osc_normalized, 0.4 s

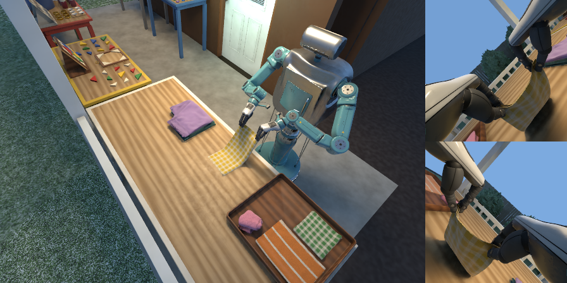R 526 -59 995, 43 12 -89, 86 23 45, 0, tips 14 38 125, 19 51 126, 4 48 126. L 527 70 997, 44 -12 -89, -86 24 -45, 0, tips 15 -36 125, 20 -48 125, 4 -46 125. Base. Camera 1270 560 1970, -41 -49 -77, -80 60 4

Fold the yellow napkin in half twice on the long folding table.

[0.076, -0.006, 0.332, -0.031, 0.124, 0.001, 1.00, 0.000, 0.000, 0.000, 0.000, 0.000, 0.000, 0.000, 0.000, 0.000, 0.089, -0.002, 0.334, 0.029, 0.126, 0.000, 1.00, 0.000, 0.000, 0.000, 0.000, 0.000, 0.000, 0.000, 0.000, 0.000, 0.000, 0.000, 0.000]
